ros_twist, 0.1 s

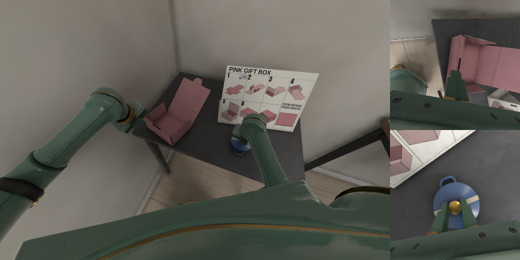R 380 -304 912, 28 -25 -93, -66 -75 0, 24. L 480 142 1023, 40 -15 -91, 55 -75 36, 0. Base. Camera 107 -13 1461, 56 -11 -82, -19 -98 0

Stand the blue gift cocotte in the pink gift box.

right_twist: {linear: {x: 0.002, y: 0.006, z: 0.020}, angular: {x: -0.01, y: -0.04, z: -0.04}}
right_gripper: {position: 0.001}
left_twist: {linear: {x: 0.000, y: 0.000, z: 0.000}, angular: {x: 0.00, y: 0.00, z: 0.00}}
left_gripper: {position: 0.001}
cmd_vel: {linear: {x: 0.000, y: 0.000}, angular: {z: 0.00}}
